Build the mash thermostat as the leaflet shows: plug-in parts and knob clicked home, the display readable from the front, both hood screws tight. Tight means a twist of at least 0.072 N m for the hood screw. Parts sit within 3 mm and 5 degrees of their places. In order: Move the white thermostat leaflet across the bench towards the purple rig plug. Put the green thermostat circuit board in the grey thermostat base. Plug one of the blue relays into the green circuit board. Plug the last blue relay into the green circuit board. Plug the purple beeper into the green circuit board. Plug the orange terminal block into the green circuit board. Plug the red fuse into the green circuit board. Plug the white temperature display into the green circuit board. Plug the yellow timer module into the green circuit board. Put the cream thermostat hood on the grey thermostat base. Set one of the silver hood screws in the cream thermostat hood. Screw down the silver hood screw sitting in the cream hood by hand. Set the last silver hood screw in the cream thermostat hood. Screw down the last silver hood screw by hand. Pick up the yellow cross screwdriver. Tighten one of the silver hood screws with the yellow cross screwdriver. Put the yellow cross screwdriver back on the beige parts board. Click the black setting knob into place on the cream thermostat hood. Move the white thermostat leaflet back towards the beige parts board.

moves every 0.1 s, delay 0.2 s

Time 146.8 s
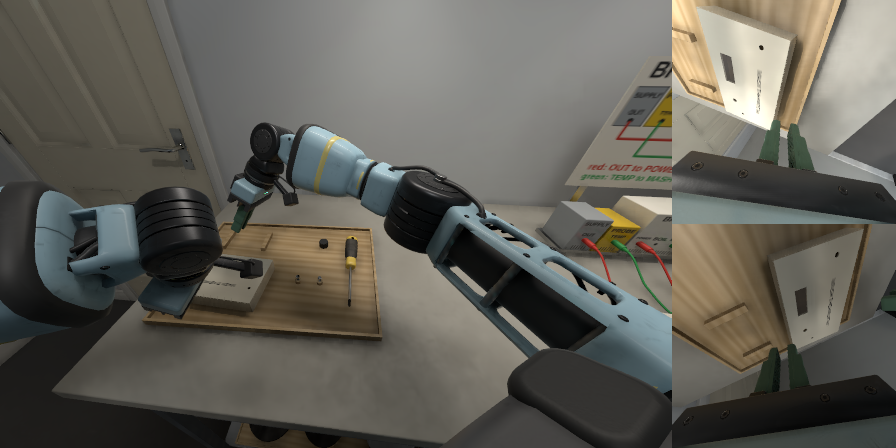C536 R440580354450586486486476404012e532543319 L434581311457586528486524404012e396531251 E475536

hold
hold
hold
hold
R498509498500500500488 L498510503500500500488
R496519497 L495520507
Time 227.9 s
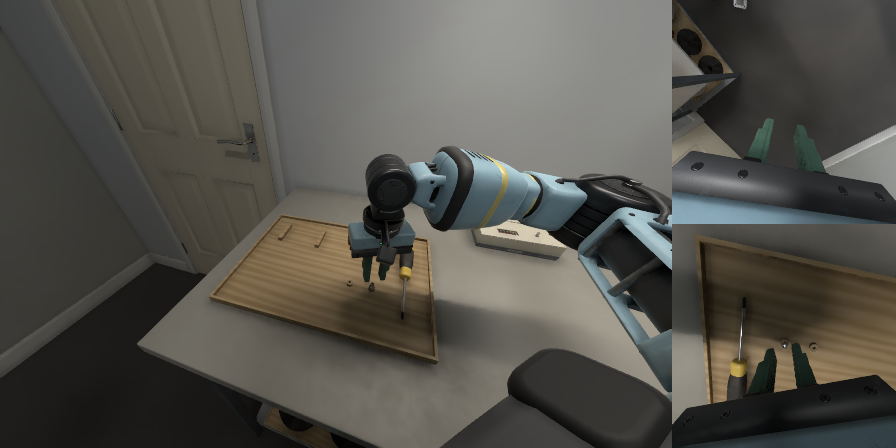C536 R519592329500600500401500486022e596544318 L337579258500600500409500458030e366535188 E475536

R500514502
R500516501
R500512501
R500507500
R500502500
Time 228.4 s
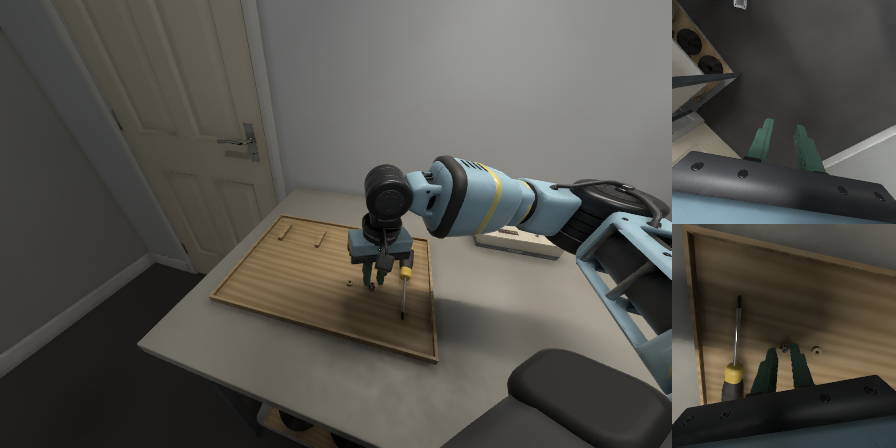C536 R518598329500600500401500486018e596546318 L337579258500600500409500458030e366535188 E475536

hold
R500499500500500500482
hold
R500500500
hold
hold
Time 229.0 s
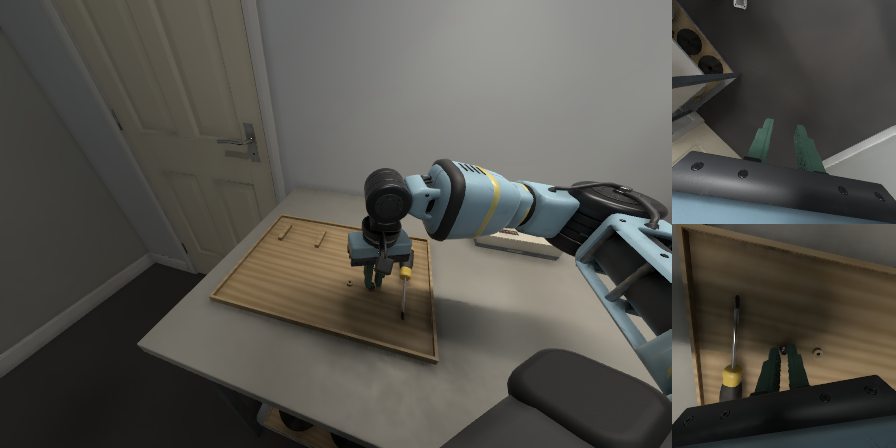C536 R518598329500600500401500486008e596547318 L337579258500600500409500458030e366535188 E475536

hold
R500488500
R500475500
R501465500
R505463501500499500500e500481499
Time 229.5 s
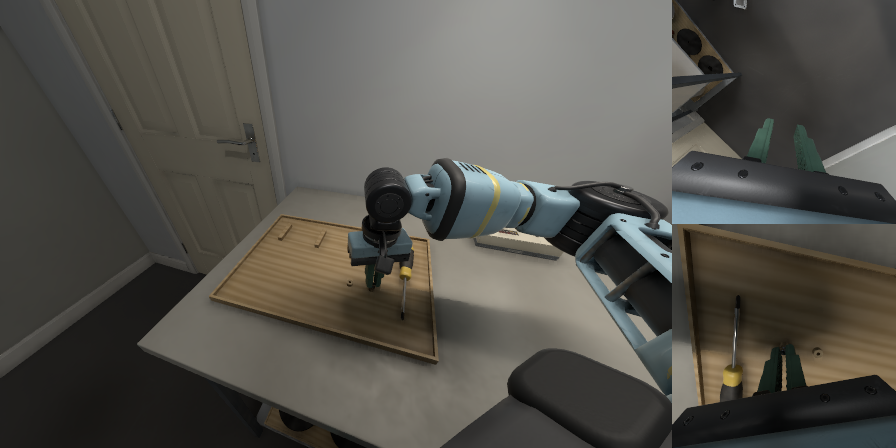C536 R519597329500600500401500486007e596546318 L337579258500600500409500458030e366535188 E475536

R518470505500491500500
R532480509500481500500
R547490514500472500500
R557497517500467500500
R562501518500465500500
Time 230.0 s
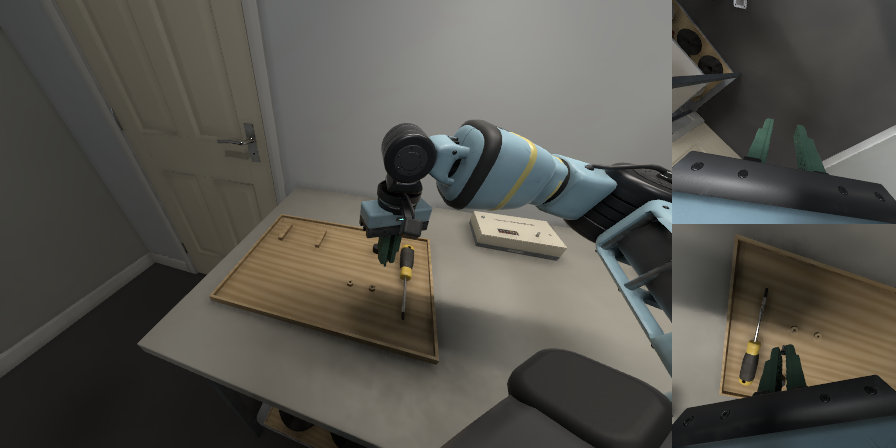C536 R528580332500600500405500468007e605540313 L337579258500600500409500458030e366535188 E475536

R562501518500465500500
R562500518501465500500
R562500518501464500500
R562500518501464499500
R561500519501464499500
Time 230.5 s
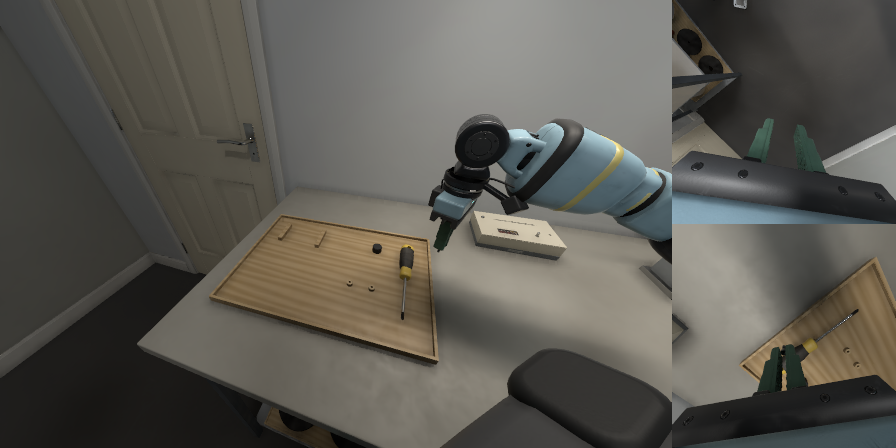C536 R558580341499600500438499422007e622543300 L337579258500600500409500458030e366535188 E475536

R561501519501464500500
R561501518501465500500
R562500518501464499500
R562500519501464499500
R560500519501465500500
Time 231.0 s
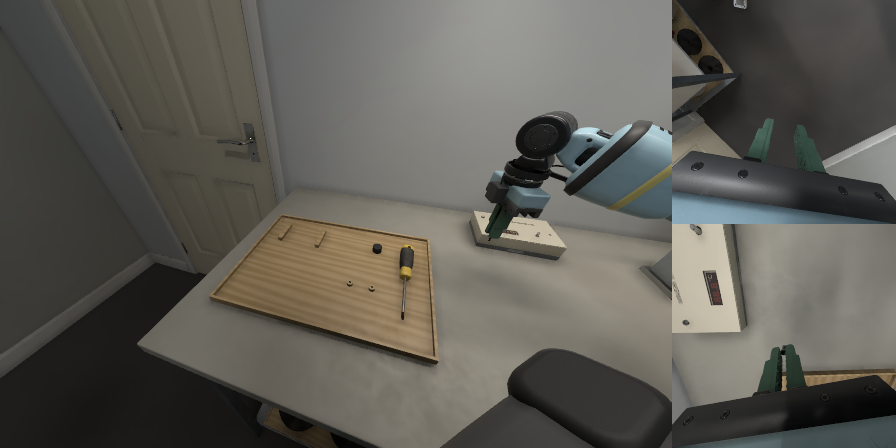C536 R594580352499600499505499400007e633543287 L337579258500600500409500458030e366535188 E475536

R558501518501466500500
R557500518502467499500
R555500518502468499500
R549503516501471499500e492496512 Le501500500
R539508513501477499500
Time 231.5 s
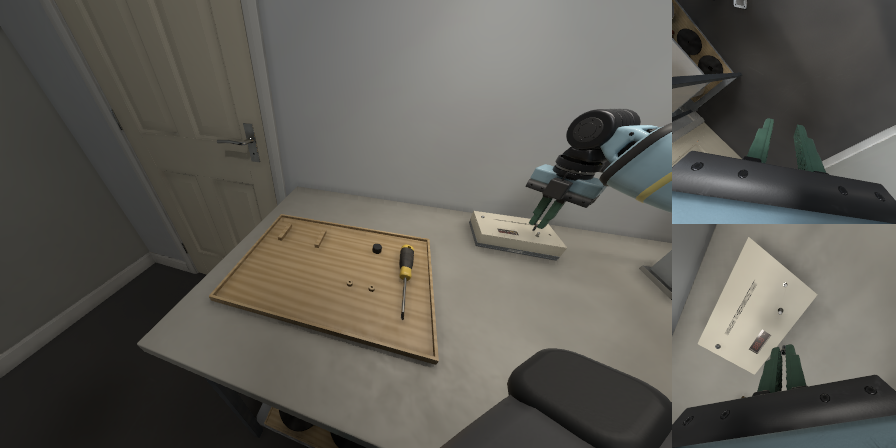C536 R626580362499600499563500422007e632543288 L337579258500600500409500458030e366535188 E475536

R524512509501485499500
R508515504
R500511502
hold
hold
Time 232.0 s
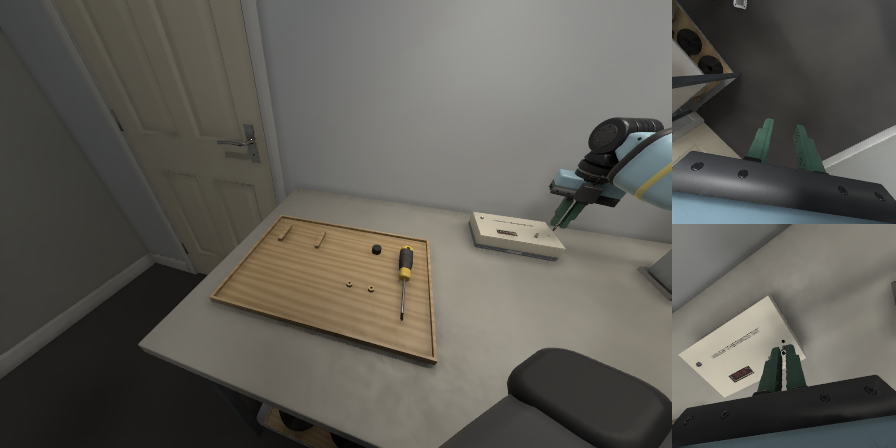C536 R641586367500600499583500444007e630544291 L337580258500600500409500458030e366536188 E475536

hold
hold
hold
R500500500
hold
R500499500
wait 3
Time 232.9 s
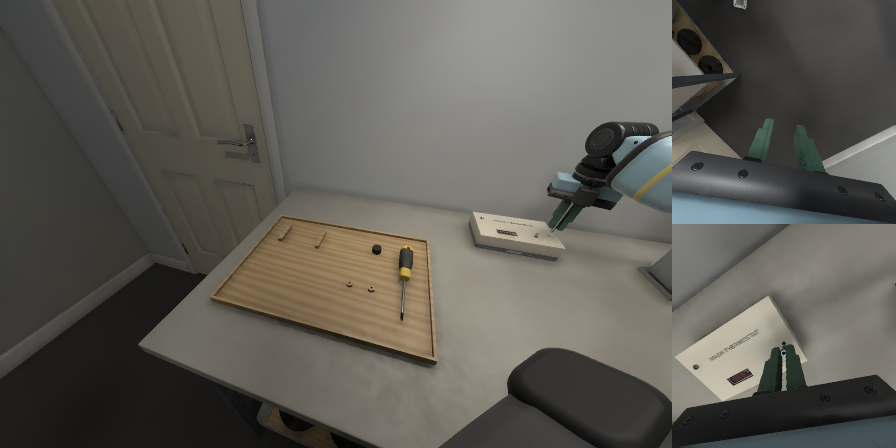C536 R640586367500600500583500444007e630544291 L337580258500600500409500458030e366536188 E475536

R500503500
R500506500501500500500
R500506499
R500504499
hold
hold
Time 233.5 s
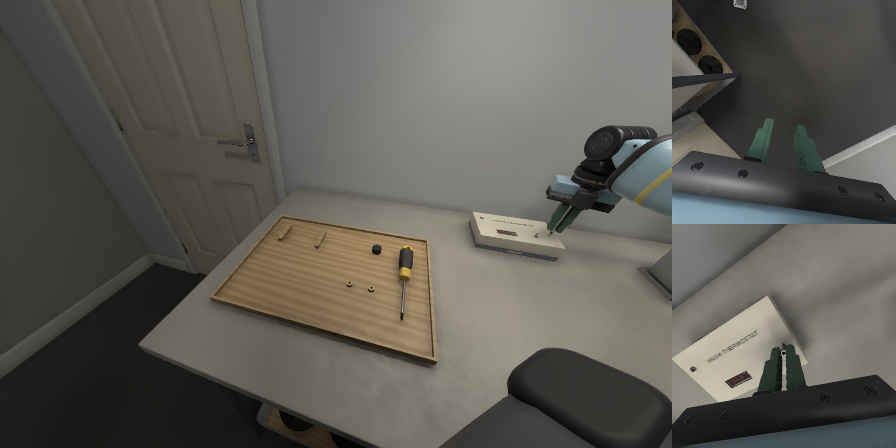C536 R640589367500600500583500444007e631544290 L337580258500600500409500458030e366536188 E475536

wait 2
R500501501
R500503501
R500504500
R500504500
R500503500
R500502500
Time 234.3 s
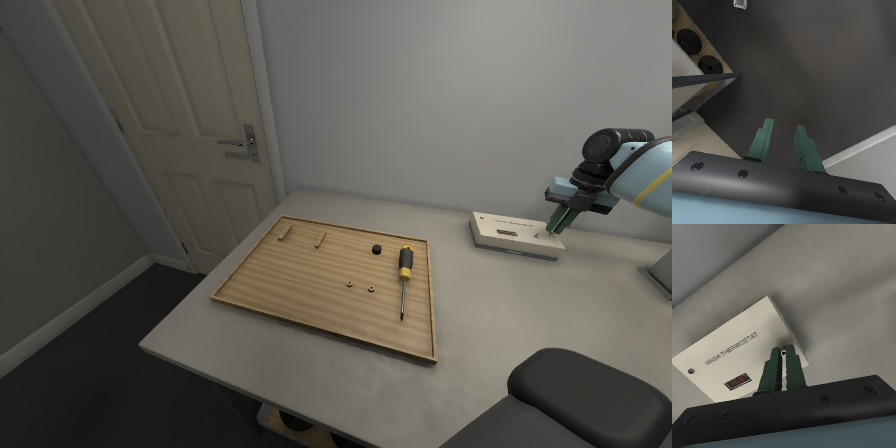C536 R640590367500600500583500444007e631545290 L337580258500600500409500458030e366536188 E475536

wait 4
R501501500
hold
hold
hold
R500503501
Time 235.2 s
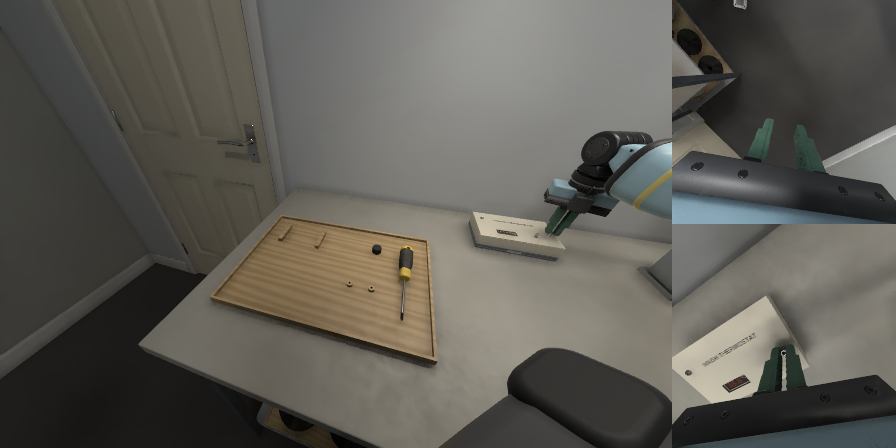C536 R640591367499600500583501444007e631545290 L337580258500600500409500458030e366536188 E475536

R500505501
R501505501
R501504501500504499500
R501503500500523500500
R501502500500543500500
R501502500499554500500
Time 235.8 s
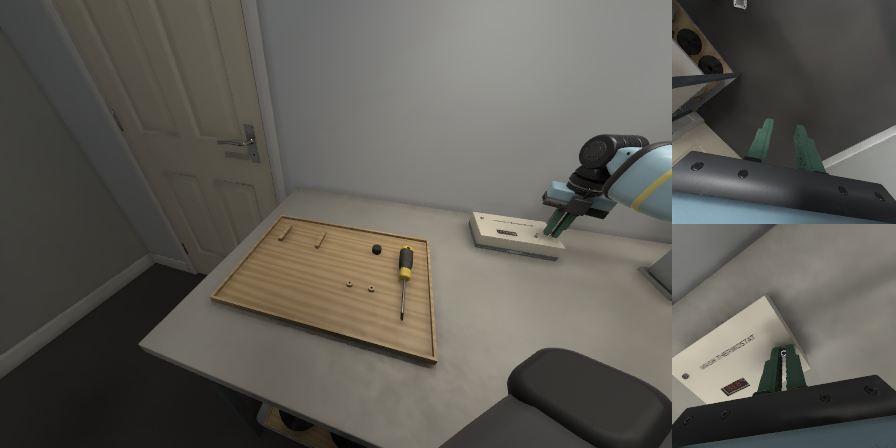C536 R640593367500600500579500439007e631545290 L337580258500600500409500458030e366536188 E475536

R501501500499557501500
R501501500499557501500
R501501500499557500500
R501501500499557500500
R501501500499557501500
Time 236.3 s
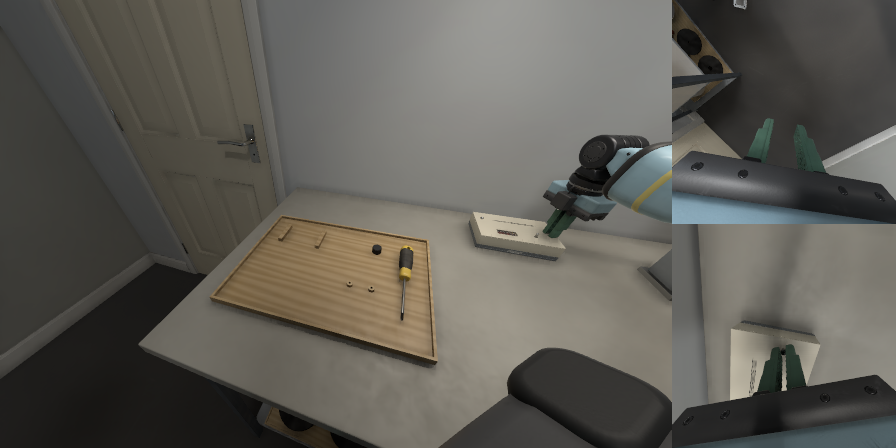C536 R640593367500600501493501400007e631545290 L337580258500600500409500458030e366536188 E475536

R501501500499557501500
R501501500499557501500
R501501500499556501500
R501501499499557501500
R500501499499557501500
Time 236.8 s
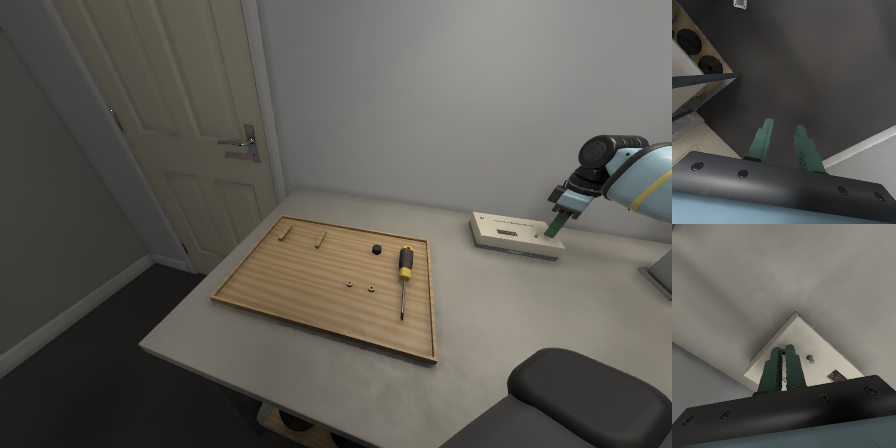C536 R640593367500600501410500456007e631546290 L337580258500600500409500458030e366536188 E475536

R500501499499557501500e500497500 Le501500500
R500501499499556501500
R500501500499557501500
R500501500499556501500
R500501500499556501500
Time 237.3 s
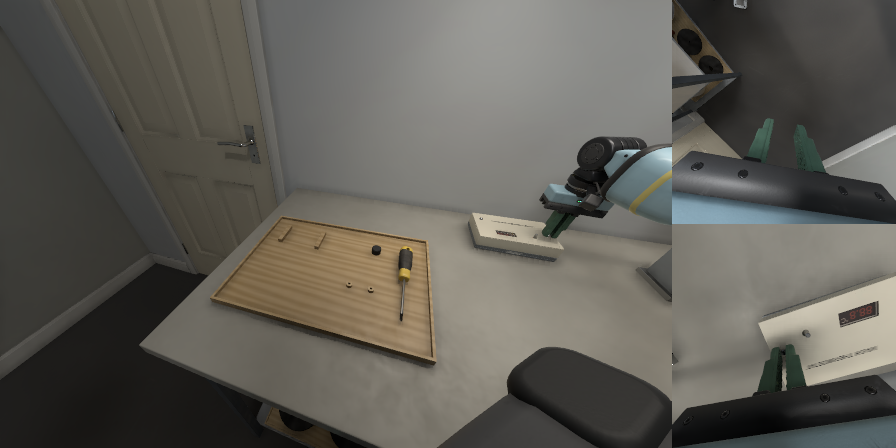C536 R640594367500600501417500556007e631546290 L337581258500600500409500458030e366537188 E475536

R500501500499557501500
R500501500499557501500
R500501500499556501500
R500501500500556501500
R500501500500556500500
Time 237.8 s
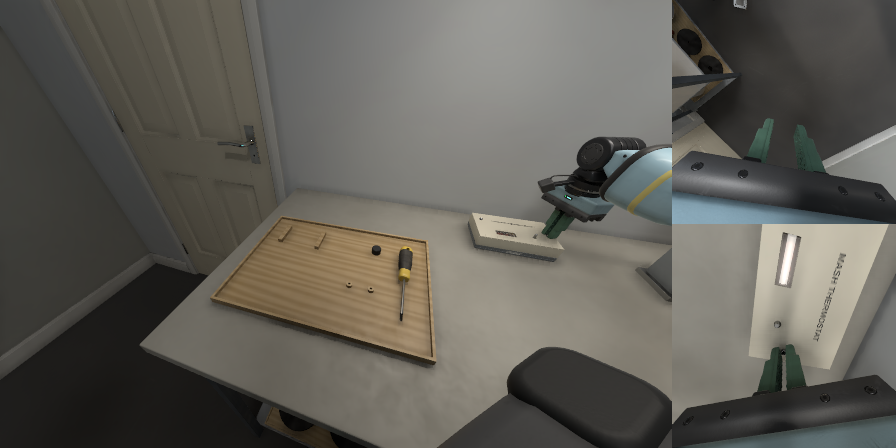C536 R640594367500600500506500600007e631547290 L337581258500600500409500458030e366537188 E475536

R500501500499556501500
R500501500499557501500
R500501500499553501500
R500501500500533500500
R500501501500512500500
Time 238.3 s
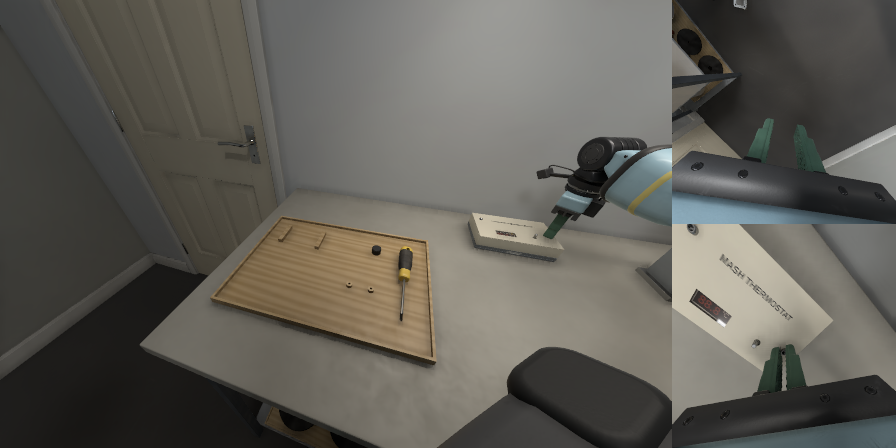C536 R640594367500600500589500545007e631547290 L337581258500600500409500457030e366537188 E475536

hold
hold
R500502500500477500515
R500502500500454500507
R500502501500444499500
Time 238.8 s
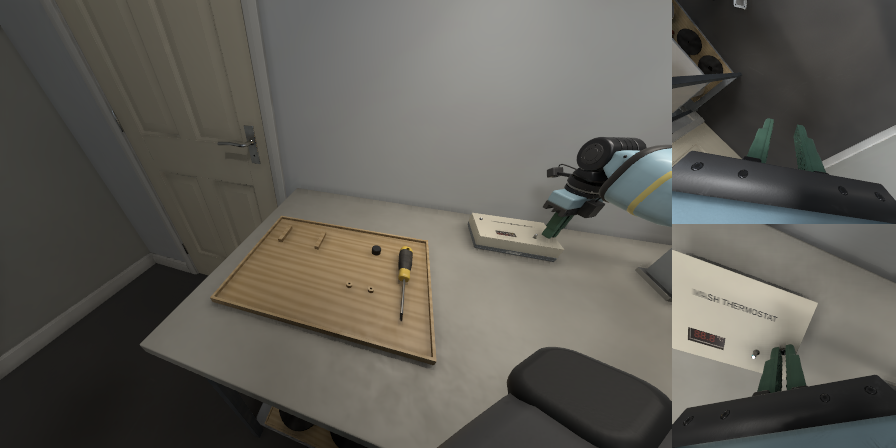C536 R640594367500600500596500527007e631547290 L337581258500600500409500457030e366537188 E475536

R500500501501444499500
R500500500501444500500
R501500499501444500500
R500500500501444499500
R500500500501444499500
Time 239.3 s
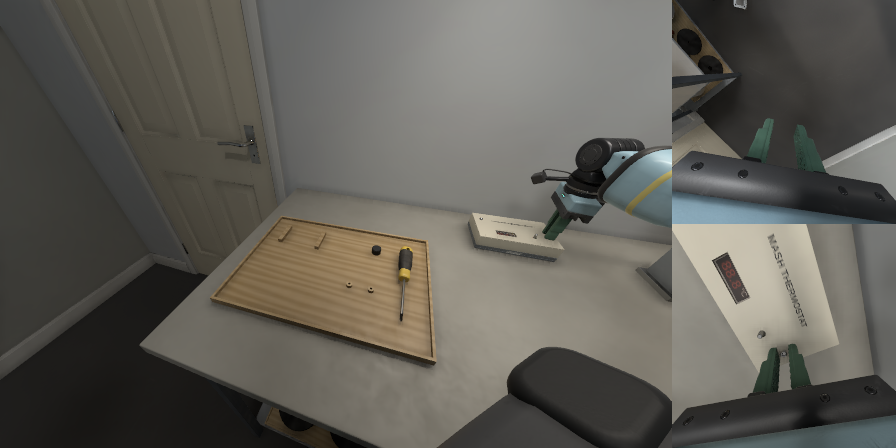C536 R640595367500600500524500597014e631547290 L337581258500600500409500458030e366537188 E475536

R500500500500444499500
R500500500500444499500
R499500500500444500500
R500500500500445500500
R500500500501444499500
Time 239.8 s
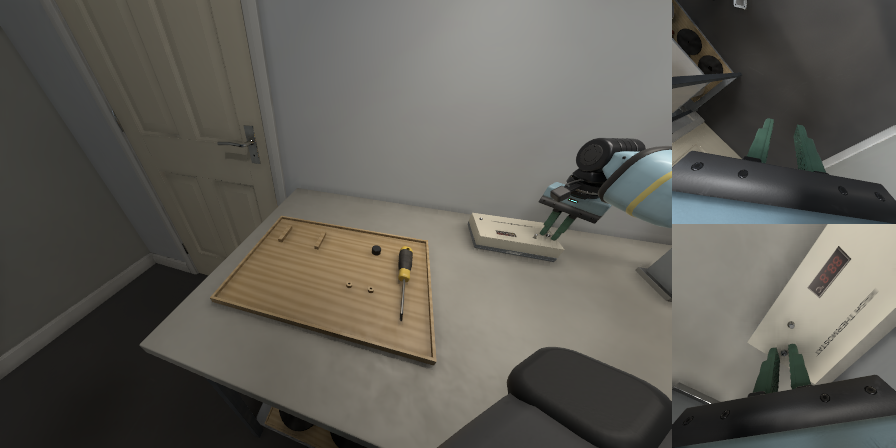C536 R640595367500600500429500571014e631548290 L337581258500600500409500458030e366537188 E475536

R500500500501445499500
R501500500501445499500e501497500
R500500500500444499500
R500500500500444499500
R499501500500444500500
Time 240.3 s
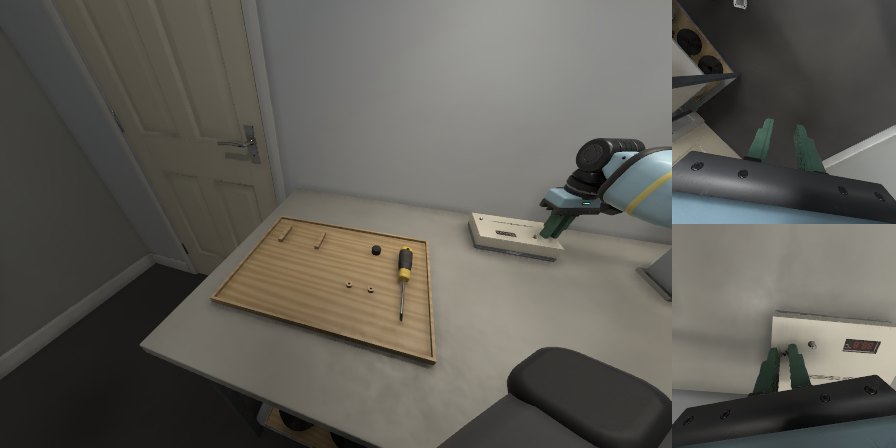C536 R640595367500600500403500476014e631548290 L336582258500600500409500457030e365537188 E475536

R500500500501444500500
R500500500501444499500
R501500500501444499500
R500500500500445499500
R500500500500445499500
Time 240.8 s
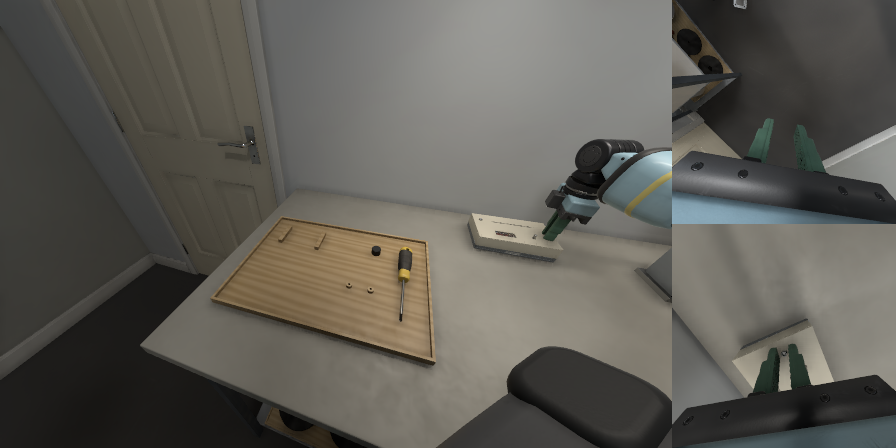C536 R640595367500600500462500408014e631548290 L336582258500600500409500458030e365537188 E475536

R500500500501444500500
R500500500501444500500
R501500500501448499500
R500500500500467499500
R500500500500491500486
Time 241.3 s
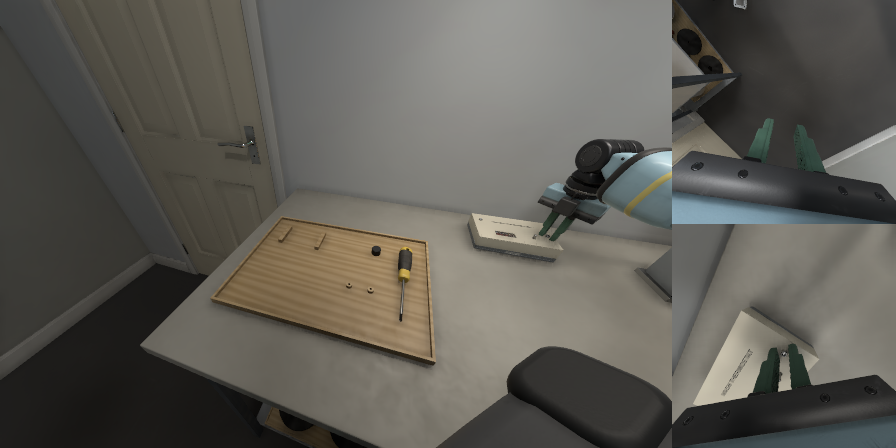C536 R640595367500600500567500426014e631548290 L336582258500600500409500458030e365537188 E475536

R500500500500521501500
R500500500500544501500e502497500
R500500500499554500500
R500500500499556500500
R500500500499556501500
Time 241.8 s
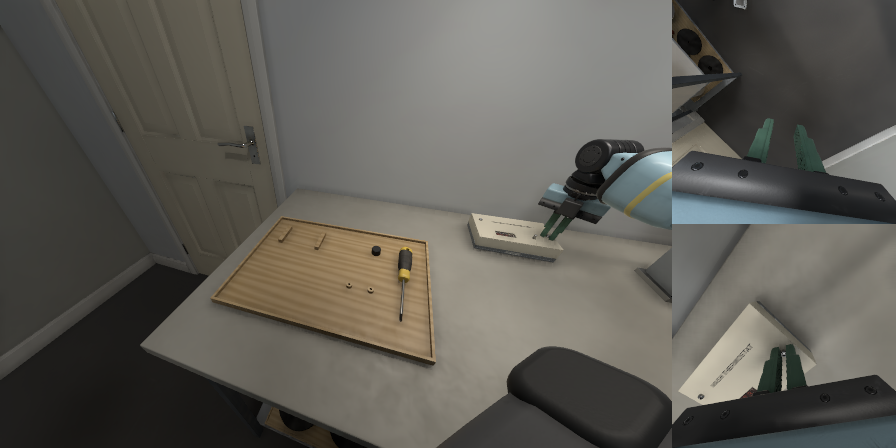C536 R640595367499600500557500418008e631548290 L337582258500600500409500458030e366537188 E475536

R500499500499556501500
R500499500499556501500
R500499500499556500500
R500499500499556500500
R500499500500556501500
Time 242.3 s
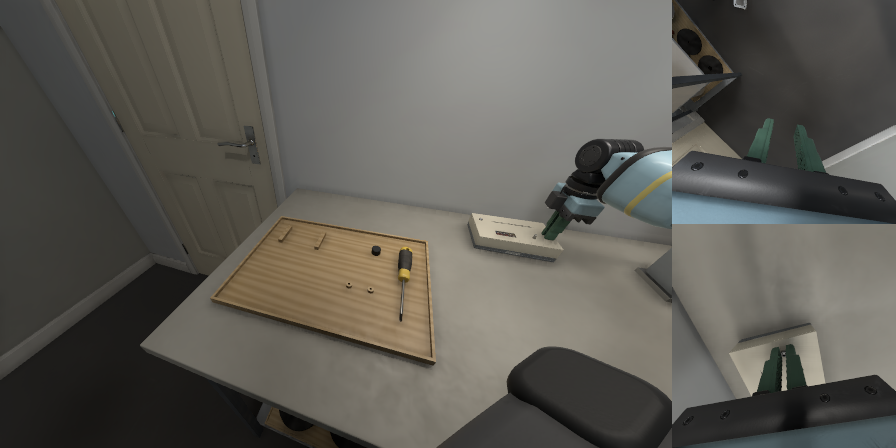C536 R640595367499600500450500414008e630548290 L336582258500600500409500458030e365537188 E475536

R500499500500556501500
R500499500499556501500e501497500
R500499500499556501500
R500499500500556501500
R500499500500557501500
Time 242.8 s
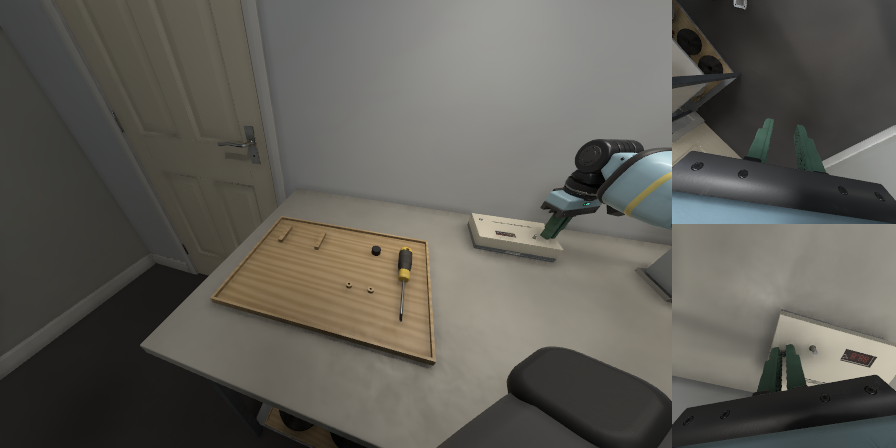C536 R640595367500600500400500499008e631547290 L337581258500600500409500457030e365537188 E475536

R500499500499557501500
R500499500499556501500
R500499500500556501500
R500499500500557501500
R500499500500557501500
